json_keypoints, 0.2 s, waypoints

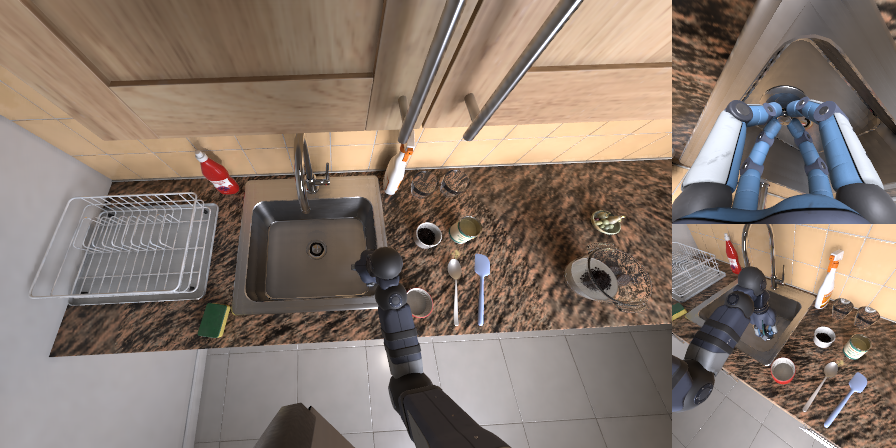R 231 -212 212, 10 -9 -99, 81 59 3, 15, tips 0 -15 146, 16 0 146, 1 16 147, -16 0 147. Base. Camera 234 -45 953, 22 -29 -93, -80 -60 0
{"arm": {"points": [219.3, -201.4, 331.1, 217.0, -222.1, 211.7, 245.4, -201.5, 212.7], "thumb": [0.0, -14.9, 146.0], "index": [15.7, -0.3, 146.3], "middle": [0.7, 16.2, 146.8], "ring": [-15.7, -0.4, 146.6]}, "base": [0.0, 0.0, 0.000]}

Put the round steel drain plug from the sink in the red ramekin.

{"arm": {"points": [179.5, -200.0, 359.6, 180.1, -216.2, 240.2, 196.8, -204.8, 240.5], "thumb": [0.0, -6.3, 141.5], "index": [1.7, -0.9, 139.3], "middle": [0.2, 0.7, 138.7], "ring": [-1.7, 1.3, 139.5]}, "base": [-0.1, -0.1, 0.000]}
